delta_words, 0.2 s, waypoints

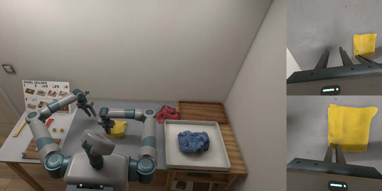R -274 1333 897, 0 100 0, 96 0 -29, 12. L -423 1267 1033, 26 96 -1, 95 -26 -18, 44. Base. Camera 1349, 1 70 71, 100 -2 0

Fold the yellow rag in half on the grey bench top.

R right 1 down 3 near 1 tipaway 0 close 6 L right 0 B500500500
